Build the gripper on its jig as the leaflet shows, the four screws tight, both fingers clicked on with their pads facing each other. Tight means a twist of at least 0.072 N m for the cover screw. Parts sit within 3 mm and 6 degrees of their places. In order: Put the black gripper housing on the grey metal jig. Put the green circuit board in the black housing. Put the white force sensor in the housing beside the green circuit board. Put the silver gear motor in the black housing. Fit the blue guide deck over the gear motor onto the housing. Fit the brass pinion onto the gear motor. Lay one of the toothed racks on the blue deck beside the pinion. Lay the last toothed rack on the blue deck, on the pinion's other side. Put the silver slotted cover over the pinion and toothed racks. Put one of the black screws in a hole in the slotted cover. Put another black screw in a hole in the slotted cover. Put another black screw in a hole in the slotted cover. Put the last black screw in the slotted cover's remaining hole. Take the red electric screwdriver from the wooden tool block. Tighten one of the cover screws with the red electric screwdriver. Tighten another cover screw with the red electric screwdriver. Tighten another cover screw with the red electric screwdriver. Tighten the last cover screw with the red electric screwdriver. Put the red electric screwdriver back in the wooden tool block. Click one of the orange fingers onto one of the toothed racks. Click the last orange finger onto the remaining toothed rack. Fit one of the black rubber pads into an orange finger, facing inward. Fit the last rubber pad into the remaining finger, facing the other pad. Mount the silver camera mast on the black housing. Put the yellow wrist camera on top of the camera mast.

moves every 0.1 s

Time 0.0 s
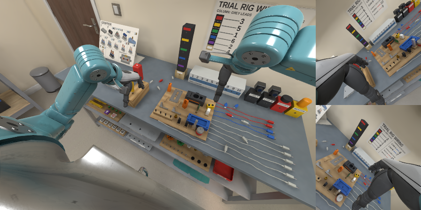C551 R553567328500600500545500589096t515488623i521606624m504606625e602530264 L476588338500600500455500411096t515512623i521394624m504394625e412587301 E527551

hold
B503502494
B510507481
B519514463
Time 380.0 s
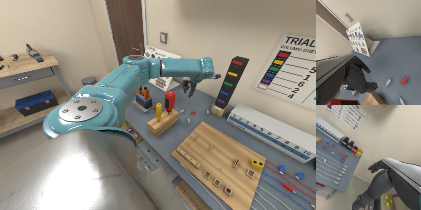C540 R626542171500600500587500549096t515488623i521606624m504606625e570535112 L543598396499600500534500406021t515478625i515428626m506457574e482545356 E561540

L544501467500509500500
L543502465500510500500
L541502463500510500500
L540503462500510500500
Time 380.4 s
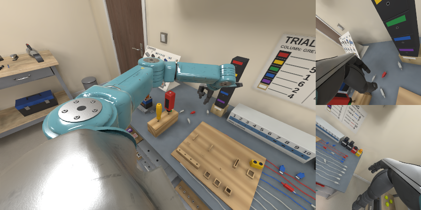C540 R626542171500600500587500549096t515488623i521606624m504606625e570535112 L564599380499600501519501402021t515478625i515428626m506457574e496546353 E561540

L539503461500510500500e530501487
L537504460499510499500e531501486
L536504458499509499500e529501485
L534506456500509500500e528503483
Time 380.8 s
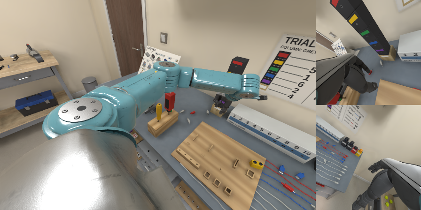C540 R627542171500600500587500549096t515488623i521606624m504606625e570535112 L580601363500600500505500400021t515478625i515428626m506457574e509547347 E561540

L533506456500510500500
L531508455500510500500
L529510454500510500500
L528511453500510499500
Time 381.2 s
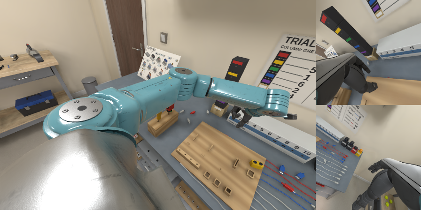C540 R626542171500600500587500549096t515488623i521606624m504606625e570535112 L592603346499600500492500400021t515478625i515428626m506457574e521550338 E561540

L526513453500510499500e525506475
L525515454500510500500e522505474
L524518456500509500500e522508471
L522522460499509500500e518511472
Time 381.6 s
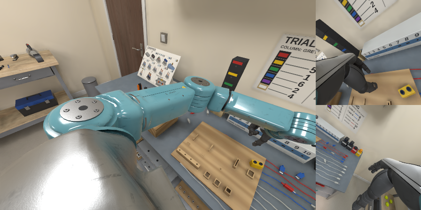C540 R626542171500600500587500549096t515488623i521606624m504606625e570535112 L603609327500600500478500402021t515478625i515428626m506457574e531553326 E561540

L518524467499508499500
L513525475500507499500
L509524483500506500500
L505521490500504500500
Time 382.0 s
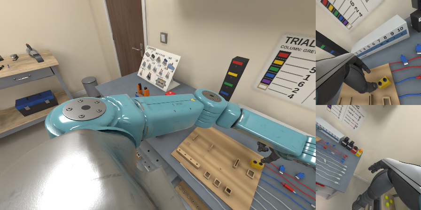C540 R626542171500600500587500549096t515488623i521606624m504606625e570535112 L611621313499600500466500406021t515478625i515428626m506457574e536558317 E561540

L503515495500502499500
L501510497
L501506499
hold
